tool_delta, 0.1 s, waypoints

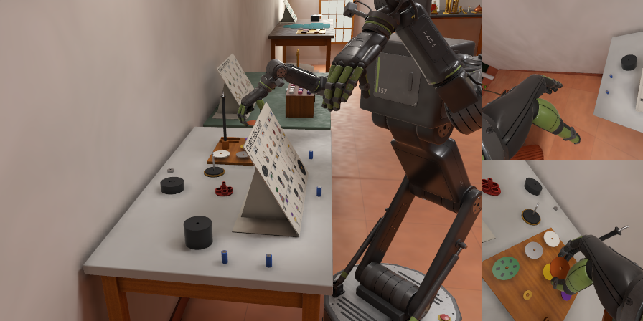R 26 574 1708, 0 100 1, -98 0 -22, 41, tips 15 18 124, 23 74 125, 6 74 125, -10 43 56, -22 42 51. L 217 272 949, 0 100 0, 82 0 57, 96, tips 15 12 123, 21 -106 124, 4 -106 125, -13 -107 122, -28 -104 102. Base. Camera 708, -1 40 92, 100 3 0

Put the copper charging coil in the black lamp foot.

R551558495499501500486t501517497i499491499m500491498r500501500l501500501 L500500500500500500500 B500500500
